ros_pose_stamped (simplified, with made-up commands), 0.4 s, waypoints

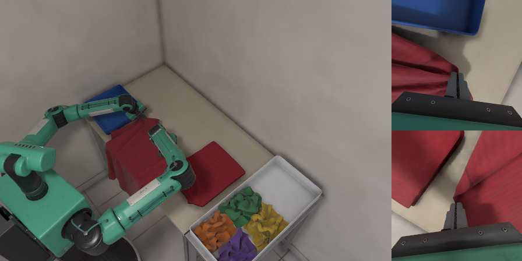R 706 -68 85, 38 -7 -92, -60 74 -30, 2. L 761 198 84, 40 -10 -91, 88 -22 42, 3. Base. Camera -17 -805 1543, 48 38 -79, 62 -79 0
right_pose: {position: {x: 0.7061, y: -0.0678, z: 0.0846}, orientation: {x: -0.343, y: 0.919, z: -0.101, w: 0.168}}
right_gripper: {position: 0.0022}
left_pose: {position: {x: 0.7613, y: 0.1983, z: 0.0842}, orientation: {x: 0.771, y: 0.600, z: 0.130, w: 0.169}}
left_gripper: {position: 0.0029}
base: {forward: 0.0000, left: 0.0000, turn_left: 0.000}

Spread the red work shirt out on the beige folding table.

right_pose: {position: {x: 0.7060, y: -0.0683, z: 0.0847}, orientation: {x: -0.342, y: 0.919, z: -0.101, w: 0.168}}
right_gripper: {position: 0.0021}
left_pose: {position: {x: 0.7611, y: 0.1982, z: 0.0846}, orientation: {x: 0.771, y: 0.600, z: 0.131, w: 0.169}}
left_gripper: {position: 0.0000}
base: {forward: 0.0929, left: -0.0194, turn_left: 0.000}
